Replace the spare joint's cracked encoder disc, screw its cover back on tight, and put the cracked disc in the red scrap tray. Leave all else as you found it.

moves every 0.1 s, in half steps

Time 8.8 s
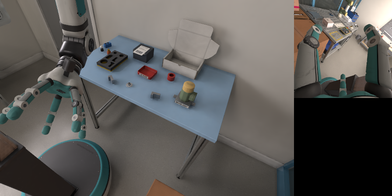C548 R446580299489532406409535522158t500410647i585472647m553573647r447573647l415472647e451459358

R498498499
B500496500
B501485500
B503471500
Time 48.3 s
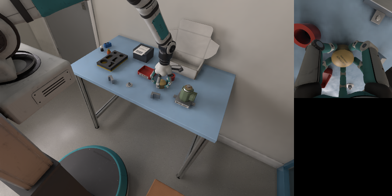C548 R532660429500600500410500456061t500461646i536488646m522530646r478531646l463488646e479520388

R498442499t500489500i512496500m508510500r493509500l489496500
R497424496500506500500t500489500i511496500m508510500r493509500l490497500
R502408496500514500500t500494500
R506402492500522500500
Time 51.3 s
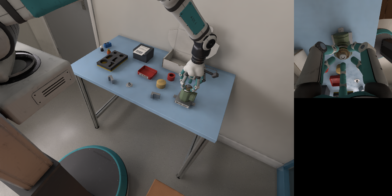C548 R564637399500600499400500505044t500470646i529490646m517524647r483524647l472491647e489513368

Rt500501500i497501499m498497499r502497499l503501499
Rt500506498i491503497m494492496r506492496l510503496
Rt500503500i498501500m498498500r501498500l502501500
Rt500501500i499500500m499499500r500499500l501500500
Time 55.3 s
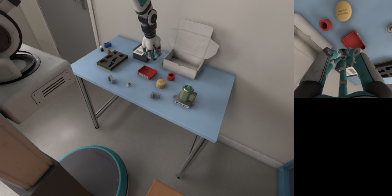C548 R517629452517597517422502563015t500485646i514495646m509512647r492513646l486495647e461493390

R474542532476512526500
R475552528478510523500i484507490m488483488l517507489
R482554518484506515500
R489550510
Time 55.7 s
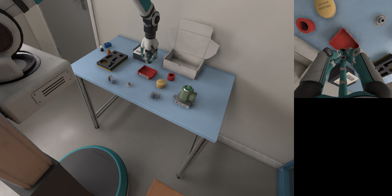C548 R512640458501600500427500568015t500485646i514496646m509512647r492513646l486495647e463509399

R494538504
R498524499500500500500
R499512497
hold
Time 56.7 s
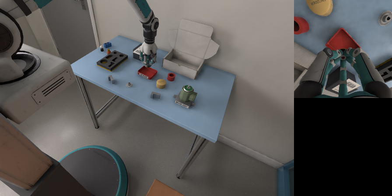C548 R511647459500600500427500568015t500485646i514496646m509512647r492513646l486495647e464514401

hold
hold
R500512496
R501528494
R501542494
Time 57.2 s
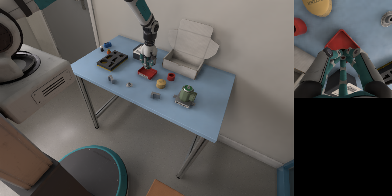C548 R511651458500600500427500568015t500485646i514496646m509512647r492513646l486495647e465516402

R500548496t500512493r509483488
R499544497500502500500
R500534500
R499524497
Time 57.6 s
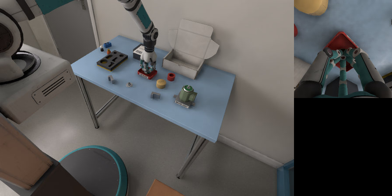C548 R511661458500600499427500569015t500485646i514496646m509512647r491512646l486495647e466524403

R499516497
R499508497
hold
hold
R498500499502502501500t500506497i492504495m494491495r505492495l509504495
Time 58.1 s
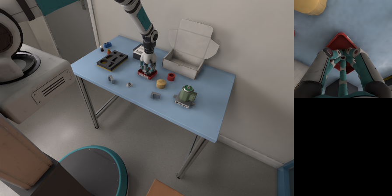C548 R511662458500600500427500569014t500485646i514496646m509512647r491512646l486495647e466526403

R499498497500504500500t500501500i499500500m500499500r501500500l501500500
R499498497500502500500t500499500i501500500m500501500r500501500l499500500
hold
R501500498500498500500t500499499i501500499m500500499r499500499l500500499
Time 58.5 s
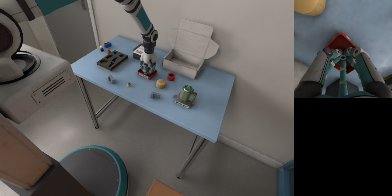C548 R511662458500600500428500570018t500483647i516495647m510514647r491514647l484495647e466526403

R501496498500496500500m501501499l499500499
R499478497t500495500i505499500m503504500r497503500l495499500
R498456499t500492500i508498500m506508499r494507500l491497499
R500428500500504500500t500490500i510496500m507509500r493509500l489497500
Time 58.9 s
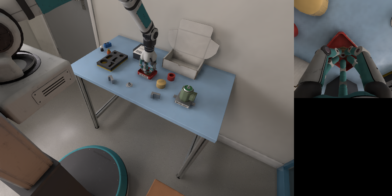C548 R511658458500600500427500569027t500478646i520494646m512517647r488517646l480494646e466522403

R499406497500510500500t500489500i511496500m507509500r493510500l489496500
R495394493500518500500t500489500i511496500m506509500r493509500l490496500
R487394485500524500500t500489500i511496500m506509500r493509500l490496500
R472404471500526500500t500489500i511496500m507509500r493509500l489497500
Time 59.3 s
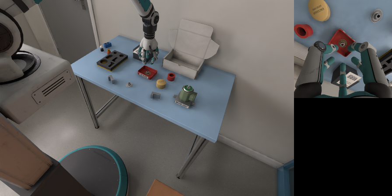C548 R510636457501600501437500577055t500464646i533489646m520528646r479528646l467489646e462504398

R455420454499526502500t500489500i511496500m507509500r493510500l489497500
R440446440499526502500t500489500i512496500m507509500r493510500l489497500
R429472430499526502500t500490500i511497500m507509500r494509500l489496500
R425498424499526502500
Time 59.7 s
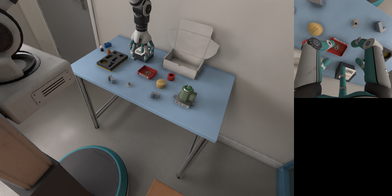C548 R497624445500600501454500589082t500450647i547485646m529539646r471539646l454485646e454486390

R428520428499528502500
R440548440499528502500
R455572452498524499500m500501500
R471582468498520499500
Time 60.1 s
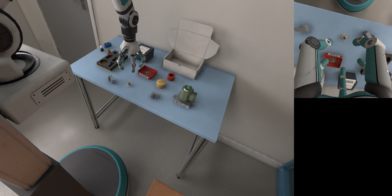C548 R484634431501600500473500596089t500447646i550484646m531542646r469542646l450483646e452484389

R484580483500516500500
R494568490
R498554495502502501500
R501538498
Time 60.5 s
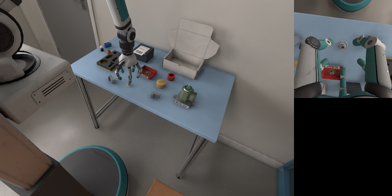C548 R482649429500600500480500598090t500447646i550484646m531543646r469542646l450483646e456494395

R501524498500500500500
R499512497
hold
hold
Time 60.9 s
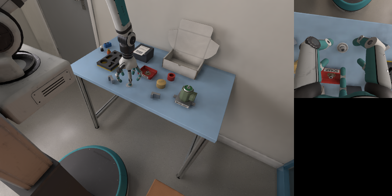C548 R482653429500600500480500598090t500447646i550484646m531543646r469542646l450483646e457497397

hold
R501498498
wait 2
R501510498t500502500i499500500m499499500r501499500l501501500
R502524496500502500500t500505500i495501500m497496500r503496500l505502500
R502530496t500508500i492502500m495493500r505493500l508503500
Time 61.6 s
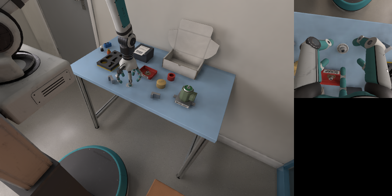C548 R482656429500600500481500598086t500449647i549484646m530542646r470541646l451484646e458499398

R502528496t500510500i490503500m494491500r506492500l510503500
R502524496t500511500i489504500m493491500r507491500l511503500
R499520497t500511500i490504500m493491500r507491500l511504500
R499514497t500511500i490504500m493491500r506491500l511504500
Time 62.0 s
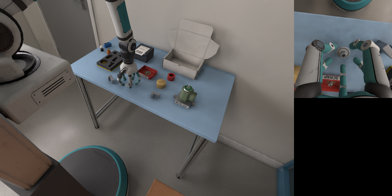C548 R482662429500600500481500598060t500463647i537488646m522531647r478531646l463488646e460504400

R499510497t500511500i490503500m493490500r506491500l511504500
Rt500511500i489503500m493490500r507491500l511503500
Rt500505500i490503500m497496500r506492500l505501500
R500498500t500504500i496501500m497496500r503496500l505501500
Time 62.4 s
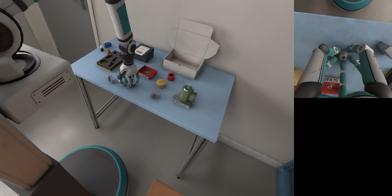C548 R482663429500600500481500598035t500475647i525492646m515521647r485521647l475492647e460505400

Rt500501500m500499500r500499500l501501500
Rt500504498i496501498m496494497r503496498l506502498
Rt500501500i499500500m499498500r501499500l501501500
R501498498500502500500t500504500i497501500m498497500r502497500l504501500
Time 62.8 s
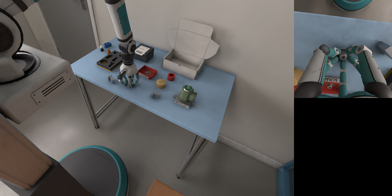C548 R482663429500600500481500598027t500478646i522493646m512517646r487517646l479493646e460505400

R501498498500504500500t500503501i498501501m498498501r502498501l503501501
Rt500504500i497501500m497496500r502497500l504501500
Rt500505500i496501500m497496500r503496500l505502500
R499498497500498500500t500505500i496501500m497496500r503496500l505502500
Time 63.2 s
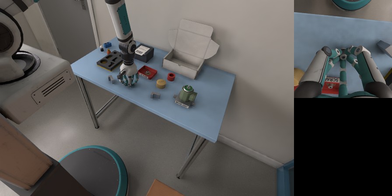C548 R482663429500600500482500598020t500482647i519494646m510514647r489515647l482494647e460505400

Rt500501500i496501500m499498500r503496500l505502500
R499498497500498500500t500499500i496502501m500500499r503496500l505502500
Rt500502499i499501500m498497499r501498499l502501499
R501490498t500508496i493503495m494491495r505493495l508502495
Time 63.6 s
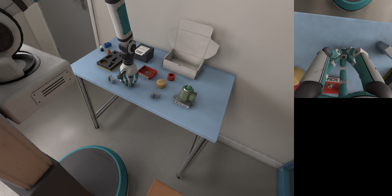C548 R482663429500600500481500598018t500483647i517494648m510514647r491513648l485495648e460505400

R501478498t500512494i486505490m490486491r509487490l515505490
R499462497503498499500t500514492i482506488m488483488r511484488l518506488
R499446497i483505490r511485489
R501430498507494495500t500513493r511486489
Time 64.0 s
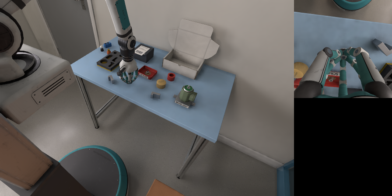C548 R482655429501600501480499598014t500485646i516495646m509513647r492511646l487496646e458498397

R503420495515486487500
R509418491523480480500
R519424487526474475500
R529436485523472471500
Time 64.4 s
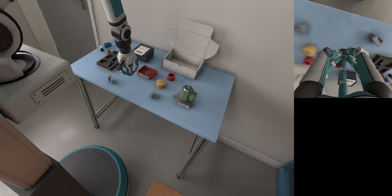C548 R485638428514598517465489593014t500485646i516495646m509513647r492511646l487496646e452482387

R537444482520472467500
R546452478517474464500
R554460475516476461500
R560470473514476458500
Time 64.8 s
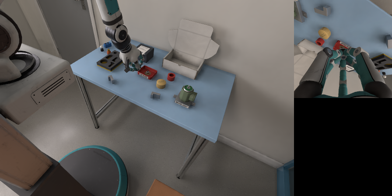C548 R495627424534587535443489582014t500485646i516495646m509513647r492511646l487496646e452476378

R567476472507476452500m489483488r510486490l516506490
R576480470498476454500
R588482465485474462500
R592484465472474475500
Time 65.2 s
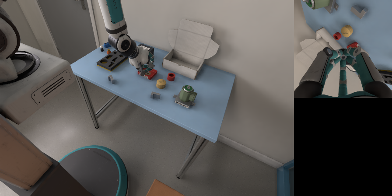C548 R513622418552574542428512568014t500485646i516495646m509513647r492511646l487496646e459477374

R590488466460474492500
R583490471455474505500
R577492475457476515500
R571494477462476519500t500514492i484506491m489482487r510487490l516505490
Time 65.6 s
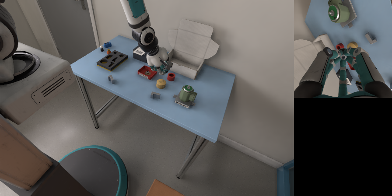C548 R532621411543586527416528546014t500485646i516494646m509513647r492511646l487496646e463477368

R567496477466476524500
R568498473470474526500
R568500473471472528500
R567504477475474530500
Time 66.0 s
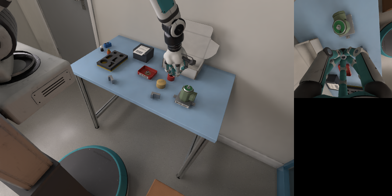C548 R547621406521597512404518521014t500485646i516495646m509513647r492511646l487496646e472485367

R567510477477476529500
R562516477484482524500
R554522479490488515500
R542526482496494509500
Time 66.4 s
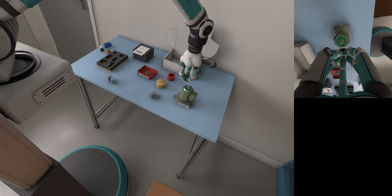C548 R560625400502600501400502506014t500485646i516495646m509513647r492511646l487496646e483501367

R526530488498498504500
R512526494
R504520497
R501510498i485506491m489481486r510487491l515504491
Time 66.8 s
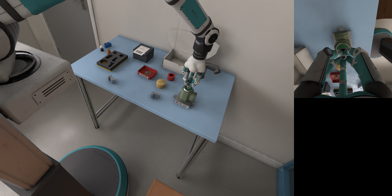C548 R564631399500600500400500505014t500485646i516495646m509513647r492511646l487496646e487509367

R498504499
hold
hold
hold
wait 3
